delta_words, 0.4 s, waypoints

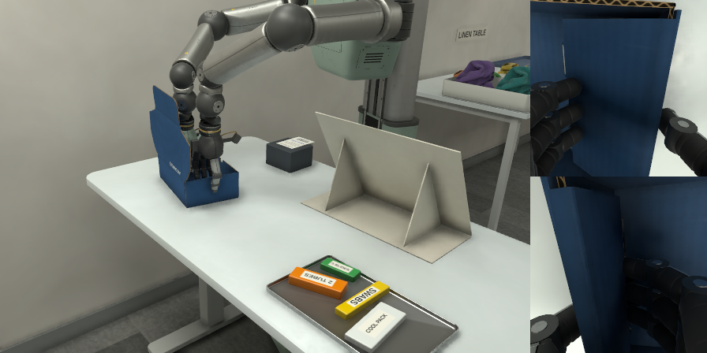R -256 589 1481, -8 99 14, 46 16 -87, 4, tips 0 -11 143, 23 11 145, 0 11 145, -23 11 144. L -150 549 1286, -5 99 10, 45 11 -89, 61, tips 0 40 145, 23 -39 147, 0 -39 147, -23 -38 146. Base. Camera 1361, 1 38 92, 100 -2 0

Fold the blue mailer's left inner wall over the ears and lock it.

R right 1 down 8 away 1 tipaway 0 close 4t500519491i500492497m500492498r500493498 L right 1 down 5 near 2 tipnear 1 close 4t500496500i500500500m500500500r500500500 B500500500
